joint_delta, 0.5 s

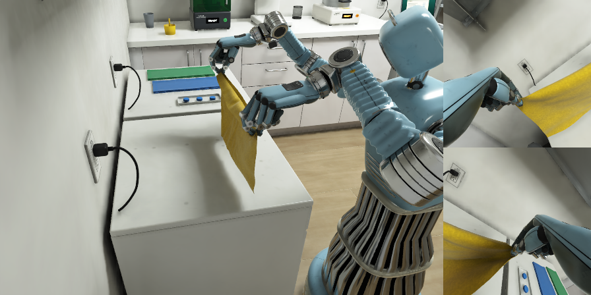R joints 22 88 33 113 68 -79 34, 550 -412 226, 21 -3 -98, 97 -15 21, 0, tips 15 76 127, 18 91 127, 7 71 69, -10 64 58, -22 63 51. L joints 109 59 -53 127 57 -102 83, 551 41 226, 21 0 -98, -98 1 -21, 0, tips 16 -81 126, 18 -95 128, 6 -66 80, -10 -65 58, -22 -63 51. Torso joints 238. Camera 766 667 600, -17 -82 -54, -98 20 0

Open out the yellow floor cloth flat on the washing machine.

R500502505499505493495500t501509497i501493497m500498499r500500500l501500501 L508504498502511499502501t501488495i502512496m502502496r500500500l501500500
